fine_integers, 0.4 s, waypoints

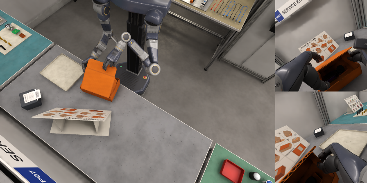R 512 -119 107, 75 40 -53, 47 -88 0, 0, tips 15 37 124, 23 52 126, 6 51 125, -10 43 56, -22 42 51. L 429 36 214, 33 -18 -93, -94 1 -34, 77, tips 15 -1 124, 24 -93 125, 6 -93 125, -10 -41 66, -21 -39 59. Base. Camera 955 481 1183, -41 -15 -90, -45 89 5
51231,-11947,10667,-24786,-6204,-13795,0,1524,3703,12412,2320,5241,12580,639,5062,12532,-1021,4345,5556,-2214,4223,5072,42921,3552,21365,-20602,21439,-5543,7742,1536,-84,12407,2350,-9328,12510,645,-9323,12503,-1013,-4060,6580,-2114,-3877,5936,0,0,0

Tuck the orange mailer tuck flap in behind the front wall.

49959,-12362,11962,-24174,-7454,-13346,8,1522,3600,12412,2248,5292,12593,644,5201,12542,-1044,4286,5565,-2178,4227,5088,40797,2407,20926,-21746,20039,-5380,7747,1535,-69,12404,2349,-9343,12508,643,-9333,12502,-1018,-4065,6599,-2077,-3880,5933,3,9,-1
